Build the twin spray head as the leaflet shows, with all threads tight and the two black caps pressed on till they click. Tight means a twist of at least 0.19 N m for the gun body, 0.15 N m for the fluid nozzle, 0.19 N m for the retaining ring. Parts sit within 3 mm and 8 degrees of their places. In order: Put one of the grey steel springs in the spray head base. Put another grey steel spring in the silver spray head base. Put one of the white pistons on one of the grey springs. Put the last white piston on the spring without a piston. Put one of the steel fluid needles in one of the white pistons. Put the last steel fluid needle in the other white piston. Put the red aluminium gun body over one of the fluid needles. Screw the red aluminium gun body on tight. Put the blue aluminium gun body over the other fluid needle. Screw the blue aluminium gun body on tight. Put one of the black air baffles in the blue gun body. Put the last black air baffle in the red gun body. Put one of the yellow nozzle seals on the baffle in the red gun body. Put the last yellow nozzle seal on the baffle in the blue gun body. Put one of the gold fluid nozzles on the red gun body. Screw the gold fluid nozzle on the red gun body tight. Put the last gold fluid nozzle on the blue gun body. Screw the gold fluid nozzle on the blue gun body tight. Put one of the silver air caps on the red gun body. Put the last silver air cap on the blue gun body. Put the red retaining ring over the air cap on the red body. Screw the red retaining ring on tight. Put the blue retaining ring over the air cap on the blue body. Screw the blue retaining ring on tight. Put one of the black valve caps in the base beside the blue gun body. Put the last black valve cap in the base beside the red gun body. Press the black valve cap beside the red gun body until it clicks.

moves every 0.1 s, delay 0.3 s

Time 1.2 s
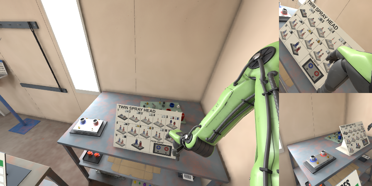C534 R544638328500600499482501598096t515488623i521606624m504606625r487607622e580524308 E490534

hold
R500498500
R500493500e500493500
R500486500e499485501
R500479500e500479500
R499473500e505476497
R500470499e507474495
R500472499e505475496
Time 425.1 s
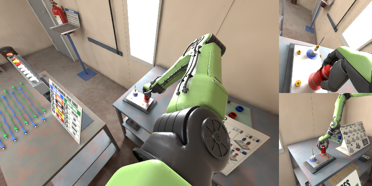C550 R516663379499600499463500593034t508522624i525570625m507573625r490543556e563553342 E448550

Rt500499500i500501500m500501500
Rt500498500i500502500m500502500
Rt500497500i499503500m500503500
Rt500496500i499503500m500504500
Rt503489500i499511500m500510500r500498504
Rt505491500i499511499m500508499r500499505
Ri499507499m500504499r500499505
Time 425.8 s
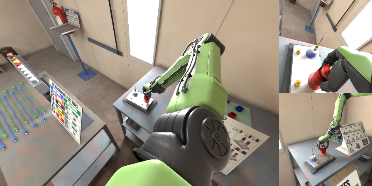C550 R516663380499600500464500593040t509519624i526574626m507576626r490544555e562552343 E448550

Rt503498501i499501500r500499506
hold
Rt501501500r500499504
Rt501501500r500499502
hold
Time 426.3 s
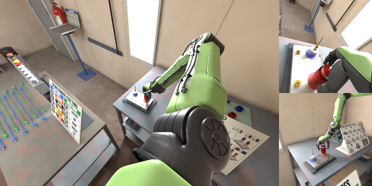C550 R516663380499600500464500593060t513509624i524585625m507584625r490542562e561552343 E448550

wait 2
R500499500
R500495500e500496500
R500488500e500489500
R500480500e501482499
R500474499e504479498
R500469499e508480496
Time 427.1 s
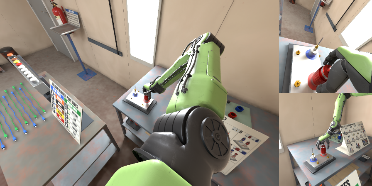C550 R516663380499600500464500593059t515510625i524584625m507584625r490540566e561553343 E448550

R500471499e505479497
R501473499e501478499
R501474500e500477500
R501473500e501477500
R501474499e500477500
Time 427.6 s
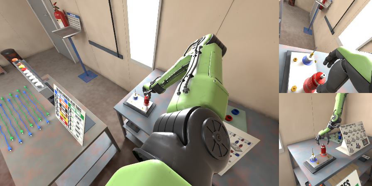C550 R515662380498600501464498593059t515510625i524584625m507584625r490540566e563554342 E448550

R501478499e496475502
R501485499e493480503
Re496491502
hold
hold
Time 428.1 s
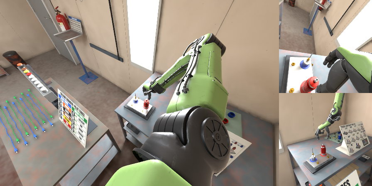C550 R516663380498600500464499593059t515510625i524584625m507584625r490540566e562554343 E448550

hold
R500500500
B504500500
B515500500
B531500500
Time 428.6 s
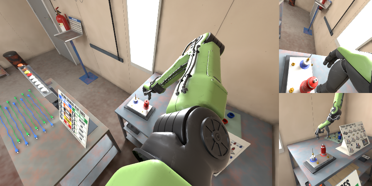C550 R516663380499600500464500593059t515510625i524584625m507584625r490540566e561552343 E448550

B544500499
B550500499
B547500499
B537500499
B520500499
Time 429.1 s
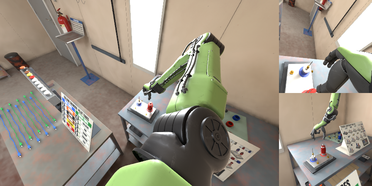C550 R515663380499600500464500593059t515510625i524584625m507584625r490540566e563552342 E448550

B505500495
B499500486
B499500473
R500500500 B500500459
R499501502 B500500447
